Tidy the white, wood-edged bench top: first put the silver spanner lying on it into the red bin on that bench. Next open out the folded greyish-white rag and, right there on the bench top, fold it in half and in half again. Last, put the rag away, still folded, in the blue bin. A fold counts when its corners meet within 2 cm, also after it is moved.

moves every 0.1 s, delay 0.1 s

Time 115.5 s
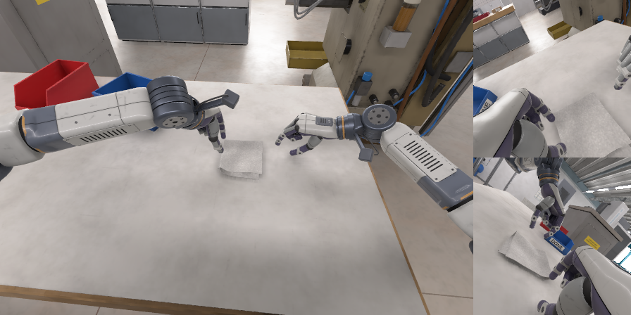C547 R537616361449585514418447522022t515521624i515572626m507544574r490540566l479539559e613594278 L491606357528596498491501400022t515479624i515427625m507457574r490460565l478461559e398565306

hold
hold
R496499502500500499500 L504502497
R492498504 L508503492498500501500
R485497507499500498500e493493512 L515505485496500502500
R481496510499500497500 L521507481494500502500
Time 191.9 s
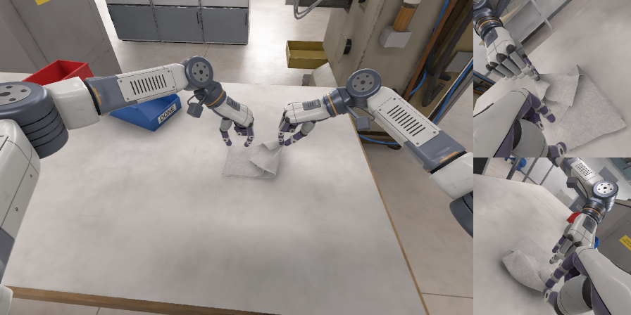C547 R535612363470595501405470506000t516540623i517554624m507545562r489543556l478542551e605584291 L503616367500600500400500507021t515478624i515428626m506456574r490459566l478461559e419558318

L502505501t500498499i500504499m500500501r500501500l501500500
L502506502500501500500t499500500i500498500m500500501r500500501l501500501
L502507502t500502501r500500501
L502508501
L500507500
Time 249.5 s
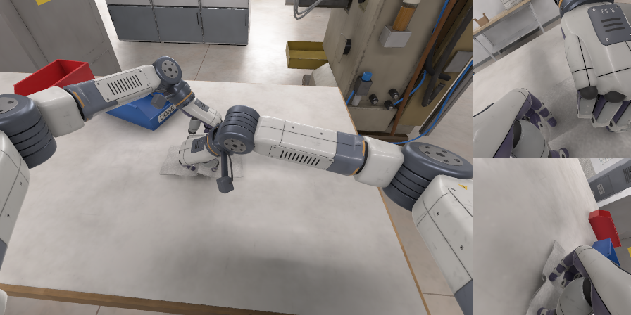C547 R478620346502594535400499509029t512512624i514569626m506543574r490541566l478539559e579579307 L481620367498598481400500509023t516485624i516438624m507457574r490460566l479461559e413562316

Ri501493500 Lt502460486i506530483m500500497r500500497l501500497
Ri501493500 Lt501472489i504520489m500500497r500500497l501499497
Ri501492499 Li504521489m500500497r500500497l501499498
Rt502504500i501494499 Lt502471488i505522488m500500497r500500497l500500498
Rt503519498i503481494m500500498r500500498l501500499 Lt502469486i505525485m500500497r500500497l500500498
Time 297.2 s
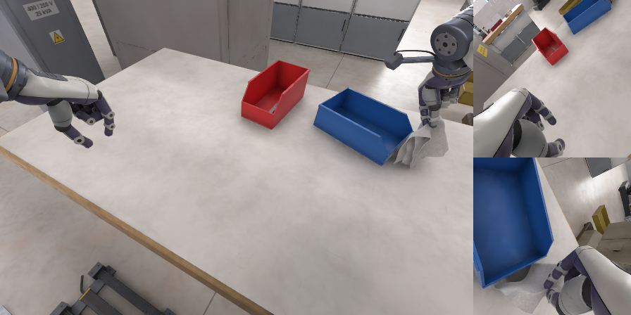C547 R617591358524588458540530587000t509541622i519552624m507545562r490543556l478542551e624550280 L437574328500600500437500423013t515473624i515433626m506456574r490459566l478461559e363550257

R484511519497500497500
R485511518498500498500
R485510518498500498500
R485510518
R484511518499500499500
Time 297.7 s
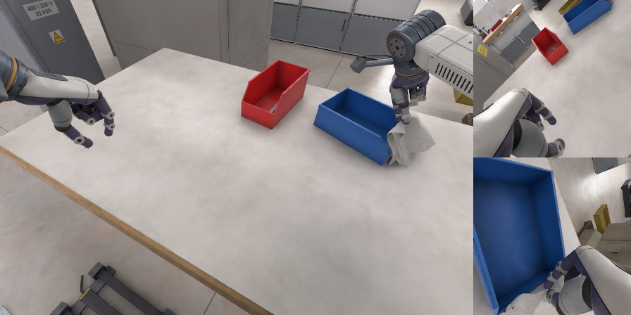C547 R609597368528583453542534584000t509541622i519552624m507545562r490543556l478542551e613552292 L437574328500600500437500423013t515473624i515433626m506456574r490459566l478461559e363550257

R485512516
R486512516499499499500
R487513515
R488513514
R489513514501500500500
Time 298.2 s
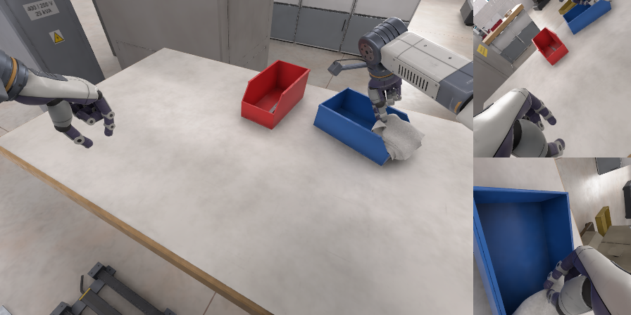C547 R602603376530582451542535584000t509541622i519552624m507545562r490543556l478542551e601554300 L437574328500600500437500423013t515473624i515433626m506456574r490459566l478461559e363550257

R488513514
R489512512502500501500
R490512511502500502500
R492511510503500502500
R492509510504500503500
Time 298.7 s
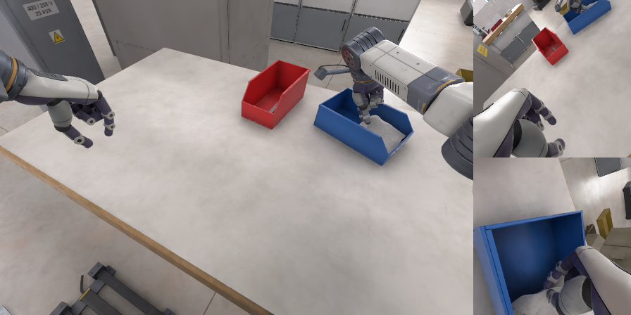C547 R596610383529583453542534585000t509541622i519552624m507545562r490543556l478542551e592558305 L437574328500600500437500423013t515473624i515433626m506456574r490459566l478461559e363550257

R492508509504500503500
R493509508503500503500
R495507506502500502500
R496504505502500501500
R498502503
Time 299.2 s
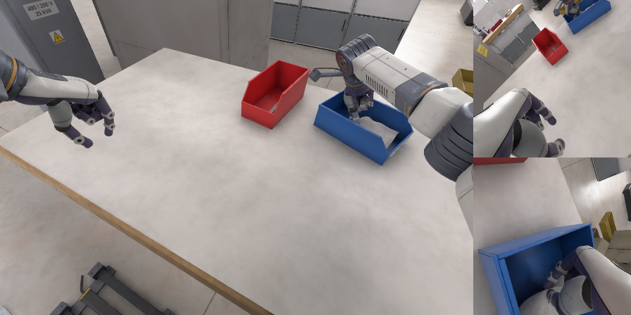C547 R592614388525587457540531586000t509541622i519552624m507545562r490543556l478542551e588560306 L437574328500600500437500423013t515473624i515433626m506456574r490459566l478461559e363550257

hold
hold
hold
Rt508514495i500486494m500500501r500500501
Rt507504499i499496498m500499505r501498503l500500502
Rt506492502i497508501m500499506r500498505l501497505
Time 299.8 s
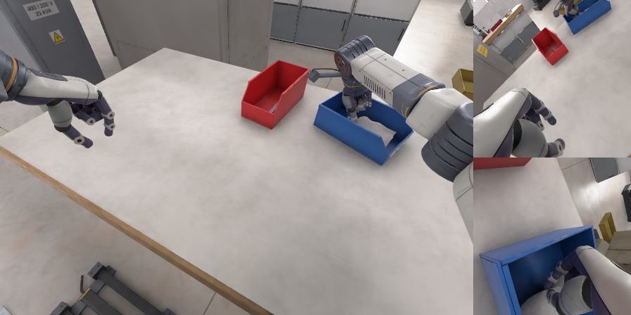C547 R592615388525588458540530587000t508541622i519552624m507545563r490543556l478542551e588560306 L437574328500600500437500423013t515473624i515433626m506456574r490459566l478461559e363550257

Rt507489502i497512501m500498508r500498508l501497507
Rt506488502i496513501m500499507
Rt501494501i498507501m500500502r500500504l500500504
Rm500500502r500500502
Rm499500502
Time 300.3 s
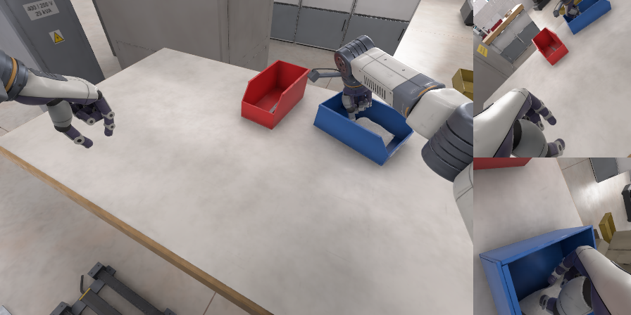C547 R592615388525588458540530587010t515529625i515565626m507543572r490540565l478539560e588560306 L437574328500600500437500423013t515473624i515433626m506456574r490459566l478461559e363550257

Ri500499500
hold
R499500500
hold
R499499501
hold
R499496502501500501500
R499492502502500502500
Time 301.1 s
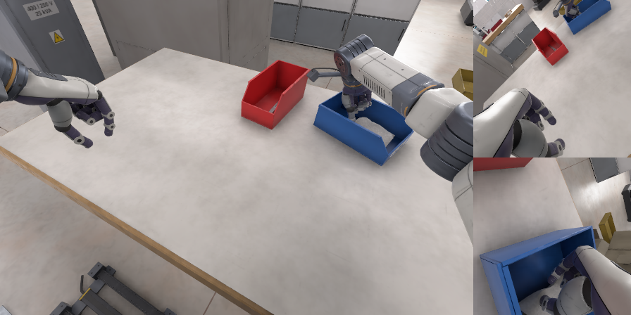C547 R591615389525588458540530587010t515529625i515564626m506543574r490540566l478539560e587560307 L437574328500600500437500423013t515473624i515433626m506456574r490459566l478461559e363550257

R499488502503500503500e507492498
R499485503504500504500e509489497
R500480502505500505500t500492500i500508500
R501476499506500506500
R504470496507500507500
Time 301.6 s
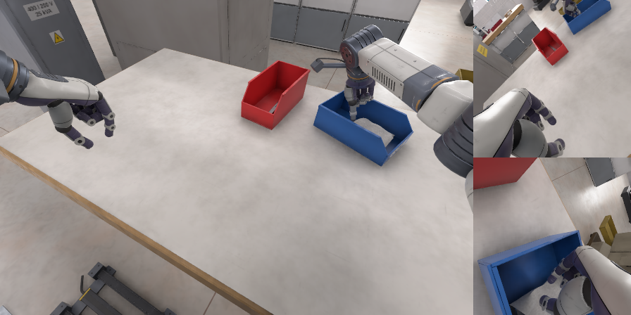C547 R591608390519591464538527588012t515527625i515566626m506543574r490540566l478539560e591557305 L437575328500600500437500423013t515473624i515433626m506456574r490459566l478461559e363550257

R507466492509500508500
R511466487509503508500
R515472481508506508500
R519482475506511509500
R523492469505515509500
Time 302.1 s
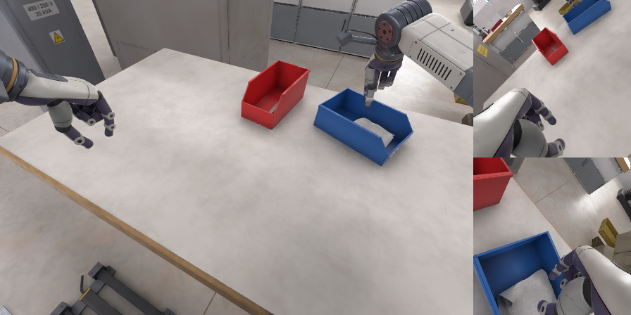C547 R594593385506597478539518590021t515521625i515572626m506543575r490540566l478539560e608553296 L437574328500600500437500423013t515473624i515433626m506456574r490459566l478461559e363550257

R525499465504518509500
R527501463503520510500e534504464
R526501463503521510500e531502463
R525502464502520509500
R521503469502516507500
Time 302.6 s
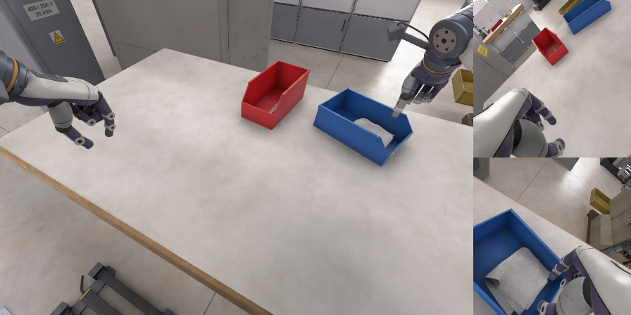C547 R606591368484598488563520575021t515521625i515572626m506543575r490540566l478539560e626555277 L437575328500600500437500423013t515473624i515433626m506456574r490459566l478461559e363550257

R515501478501511505500
R509500488500507503500
R503500496
hold
hold
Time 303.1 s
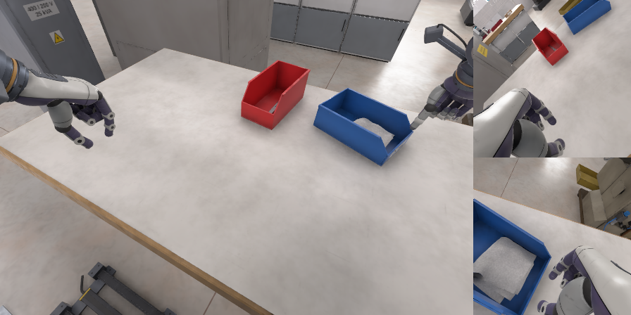C547 R613591358474596494574524563021t515521625i515572626m506543575r490540566l478539560e632556267 L437574328500600500437500423013t515473624i515433626m506456574r490459566l478461559e363550257

hold
R499500501502496501500
R498501502504492502500
R496502504506486502500
R493502505509481503500
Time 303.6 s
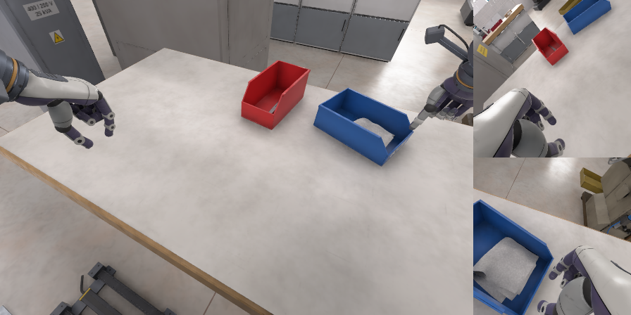C547 R612592358473596495570523567021t515521625i515572626m506543575r490540566l478539560e633556266 L437575328500600500437500423013t515473624i515433626m506456574r490459566l478461559e363550257

R492501506511477504500
R492502507511476504500
R492502508511475504500
R492503508511475504500
R492503507511475504500
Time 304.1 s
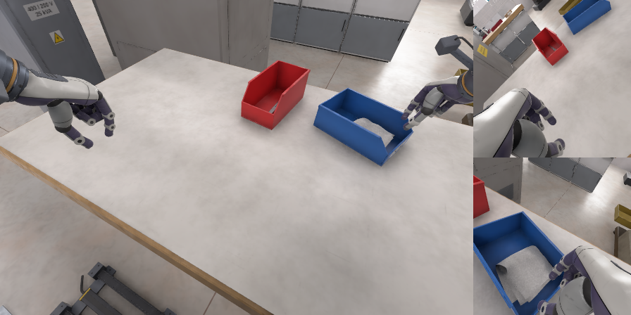C547 R608593362468595500537512592021t515521625i515572626m506543575r490540566l478539560e636560260 L437574328500600500437500423013t515473624i515433626m506456574r490459566l478461559e363550257

R492503507511475504500
R492502507511476504500e499506501
R492503508511475504500
R492502508511475504500
R491504507511476504500
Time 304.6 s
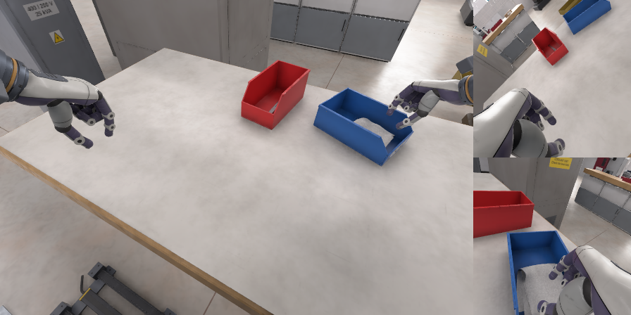C547 R604594366461592502493494600021t515521625i515572626m506543575r490540566l478539560e635563260 L437574328500600500437500423013t515473624i515433626m506456574r490459566l478461559e363550257

R492507505510478504500
R492512503508481503500
R493519500505488502500
R494525497503494501500
R496528495
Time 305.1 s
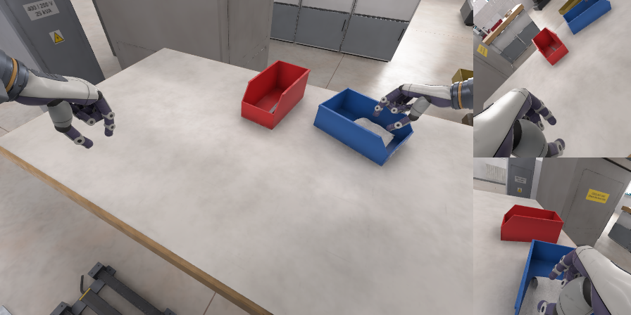C547 R599599368455589502460478589021t515521625i515572626m506543575r490540566l478539560e631571266 L437574328500600500437500423013t515473624i515433626m506456574r490459566l478461559e363550257

R497527494500499500500
R498523495
R498519497e501502495
R499513499e500502498
R500508499e500502499
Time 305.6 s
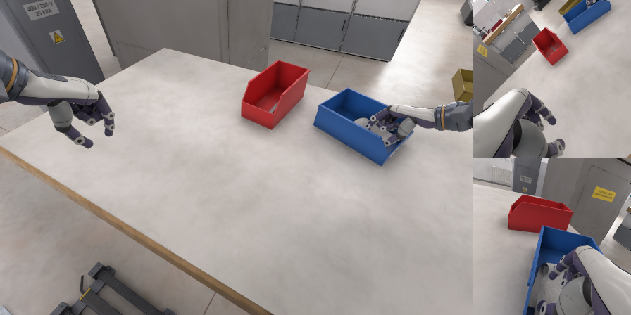C547 R597612366454589501458477588021t515521625i515572626m506543575r490540566l478539560e631575264 L437574328500600500437500423013t515473624i515433626m506456574r490459566l478461559e363550257

R500505499
hold
hold
hold
R500503500
R500506501
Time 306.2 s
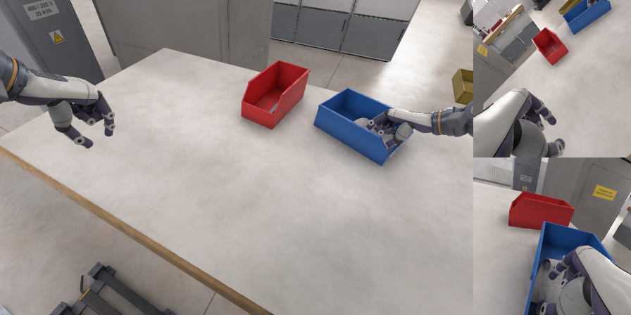C547 R597614366455589501458477588021t515521625i515572626m506543575r490540566l478539560e631576264 L437574328500600500437500423013t515473624i515433626m506456574r490459566l478461559e363550257

R499507501
R499506500
R500504499
R500502500
R500502500
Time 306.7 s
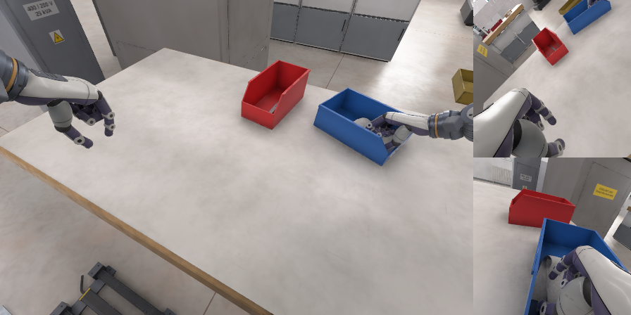C547 R597616366455589501458477588021t515522625i515572626m506543575r490540566l478539560e631577264 L437574328500600500437500423013t515473624i515433626m506456574r490459566l478461559e363550257

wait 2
R499501500
R498501500
R497501500
R496501500
R496501500
R495501500
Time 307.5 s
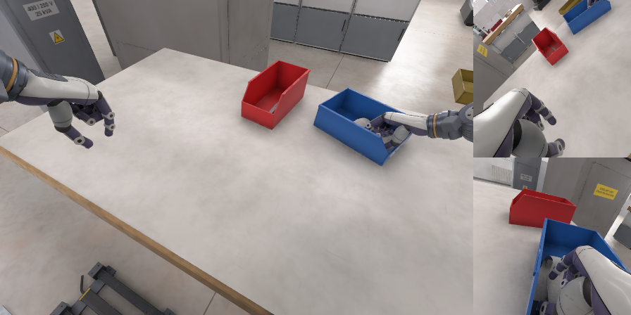C547 R596616366455589501458477588021t515522625i515572626m506543575r490540566l478539560e631577264 L437574328500600500437500423013t515473624i515433626m506456574r490459566l478461559e363550257

R495501500t500499499
R496501500
R496500501
R497500501t500498500
hold
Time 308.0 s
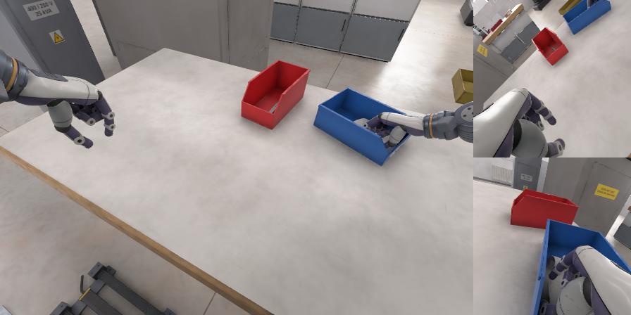C547 R594617366455589501458477588021t515521624i515572626m506543575r490540566l478539560e631577264 L437574328500600500437500423013t515473624i515433626m506456574r490459566l478461559e363550257

R499500500t500499501
hold
Rt500500501
hold
R500499500
R500498500
R500495501
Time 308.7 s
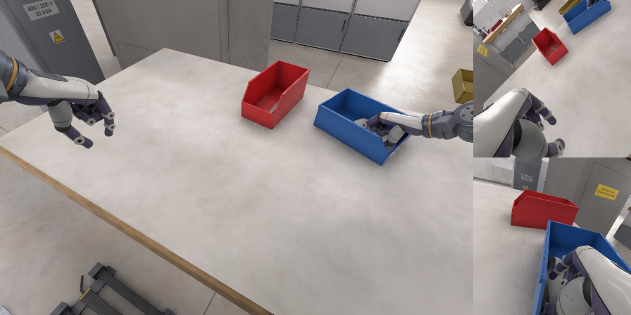C547 R593616366455589501458477588022t515521625i515572626m506543575r490540566l478539560e631577264 L437574328500600500437500423013t515473624i515433626m506456574r490459566l478461559e363550257

R501492501t500501500
R504490501
R507491502
R511494505501500499500
R513497507502499497500
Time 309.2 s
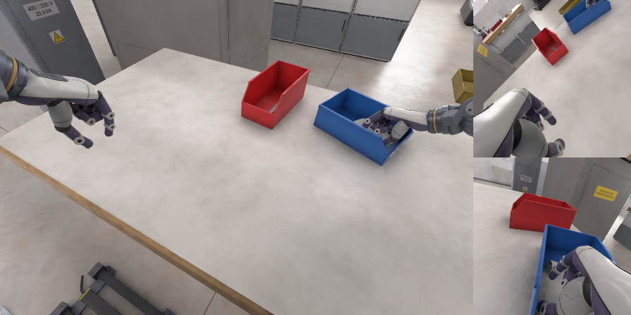C547 R595613366455589501458477588021t515521625i515572626m506543575r490540566l478539560e631576264 L437574328500600500437500423013t515473624i515433626m506456574r490459566l478461559e363550257

R515500507504498495500
R514501507504498493500
R511502506504498494500
R507501504503499496500
R503501502
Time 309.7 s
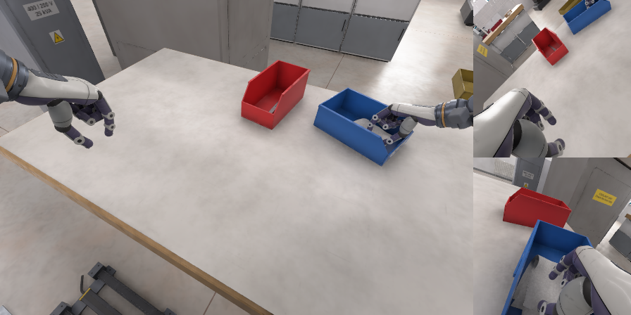C547 R602612370462592505454476585021t515521625i515572626m506543575r490540566l478539560e630576267 L437574328500600500437500423013t515473624i515433626m506456574r490459566l478461559e363550257

R501500501500500499500
hold
hold
R498501498
R496502496
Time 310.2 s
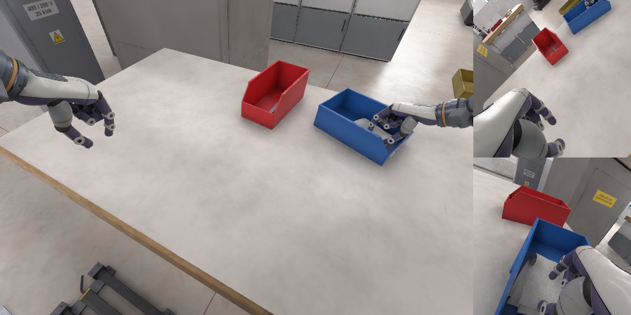C547 R603612370464593506453476585021t515521625i515572626m506543575r490540566l478539560e629575267 L437574328500600500437500423013t515473624i515433626m506456574r490459566l478461559e363550257

R494503493
R493503491
R493504492
R494506494
R497507497
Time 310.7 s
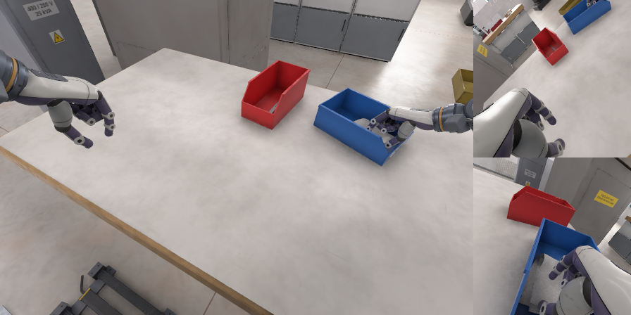C547 R600614367464593506453476585021t515521625i515572626m506543575r490540566l478539560e631576264 L437574328500600500437500423013t515473624i515433626m506456574r490459566l478461559e363550257

R499506499
R500504500
R500502500e501496500
Re501496499
hold
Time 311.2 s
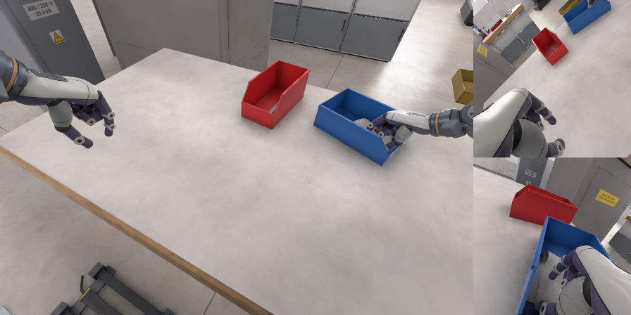C547 R599616366464593506453476585021t515522625i515572626m506543575r490540566l478539560e631576263 L437574328500600500437500423013t515473624i515433626m506456574r490459566l478461559e363550257

hold
hold
R499501500t500499499
R498501500
R496501500
R496500499
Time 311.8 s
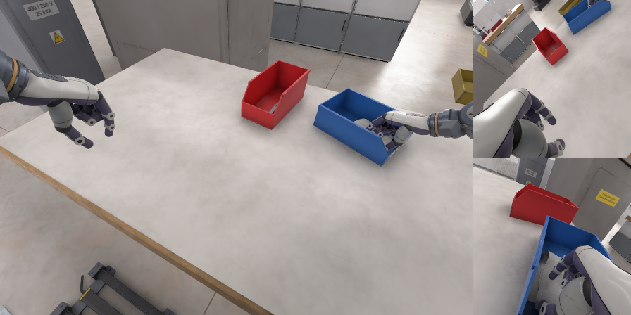C547 R599617366464593506453476585021t515522624i515572626m506543575r490540566l478539560e632576263 L437575328500600500437500423013t515473624i515433626m506456574r490459566l478461559e363550257

R496500499
R496500499
R495500499
R495500500t500499501
R496500500
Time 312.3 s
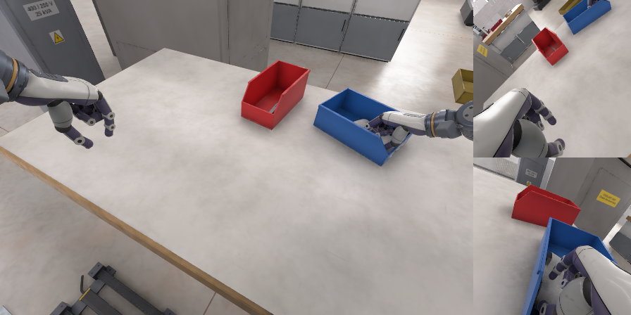C547 R596617366464593506453476585021t515521624i515572626m506543575r490540566l478539560e632576262 L437575328500600500437500423013t515473624i515433626m506456574r490459566l478461559e363550257

R496500500
R496500500
R497500500
R498499500
R499497500t500501500
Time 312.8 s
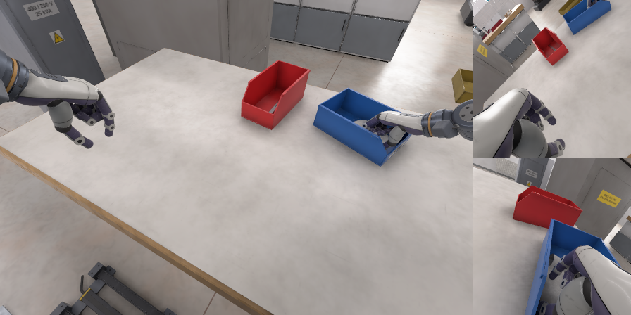C547 R595616366464593506453476585022t515520625i515572626m506543575r490540566l478539560e632576263 L437575328500600500437500423013t515473624i515433626m506456574r490459566l478461559e363550257

R500493500
R501489501
R503487502
R505486503
R509487505
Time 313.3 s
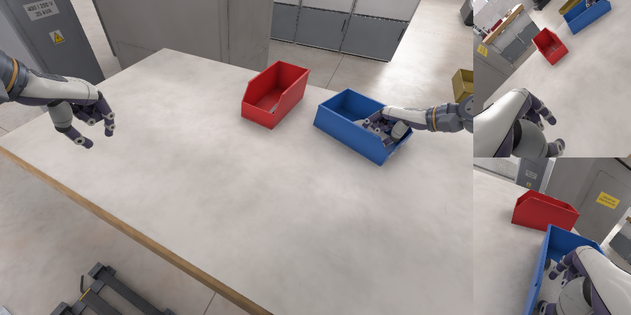C547 R595612366464593506453476585021t515521625i515572626m506543575r490540566l478539560e632575263 L437575328500600500437500423013t515473624i515433626m506456574r490459566l478461559e363550257

R513488507
R515489508
R514491508
R512493506
R508496504
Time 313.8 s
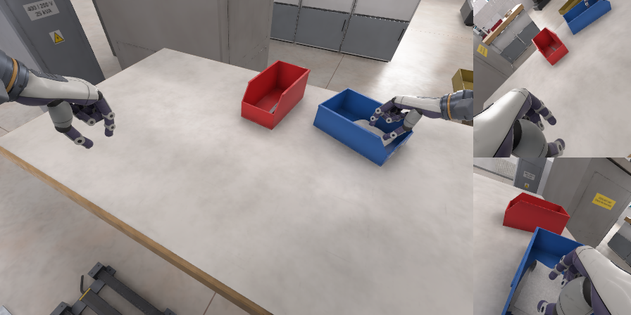C547 R602606370464593506453476585021t515521625i515572626m506543575r490540566l478539560e631573266 L437575328500600500437500423013t515473624i515433626m506456574r490459566l478461559e363550257

hold
R501499501
hold
hold
R501494500
R502486499
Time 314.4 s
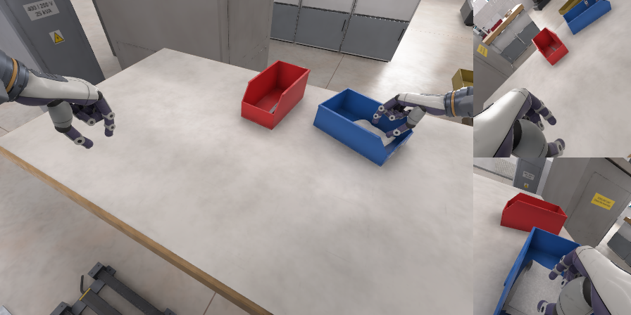C547 R603605371464593506453476585021t515521625i515572626m506543575r490540566l478539560e630573268 L437575328500600500437500423013t515473624i515433626m506456574r490459566l478461559e363550257

R503476497499501500500
R505470495498502499500t500495500i500505500
R511470495494506499500t500488500i500512500
R516477495490511499500e504481498
R521485495486515499500
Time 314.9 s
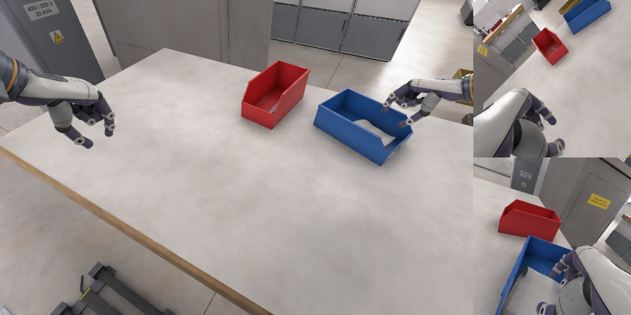C547 R606593369465594504456480588029t515516625i515578626m506543575r490540566l478539560e631568267 L437575328500600500437500423013t515473624i515433626m506456574r490459566l478461559e363550257

R524489494484517498500
R525492495482518498500
R525492495482518498500
R525493495482518498500
R525493494482518498500
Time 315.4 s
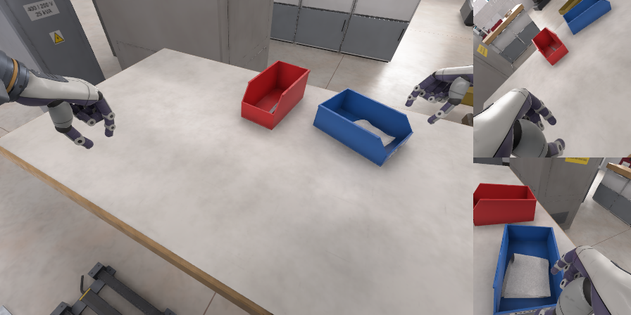C547 R618587365466593487484508598039t515509625i515584626m506543575r490540566l478539560e631559269 L437575328500600500437500423013t515473624i515433626m506456574r490459566l478461559e363550257

R524493494483518498500
R522494495484516498500
R517495497488512498500
R511497498492508498500
R505499499496504499500
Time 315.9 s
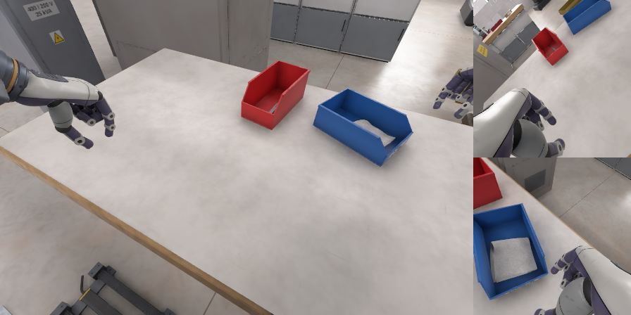C547 R630584362462588472514536592039t515509625i515584626m506543575r490540566l478539560e627552276 L437575328500600500437500423013t515473624i515433626m506456574r490459566l478461559e363550257

hold
R500500500
hold
hold
hold
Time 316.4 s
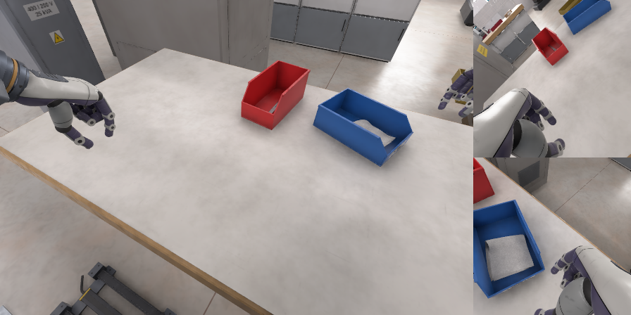C547 R631583362462587470518539590039t515509625i515584626m506543575r490540566l478539560e626552277 L437575328500600500437500423013t515473624i515433626m506456574r490459566l478461559e363550257

hold
hold
hold
hold
hold
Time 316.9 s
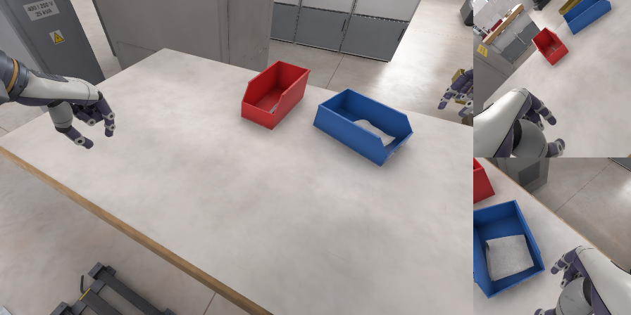C547 R631583362462587470517539591039t515509625i515584626m506543575r490540566l478539560e626552277 L437575328500600500437500423013t515473624i515433626m506456574r490459566l478461559e363550257

done
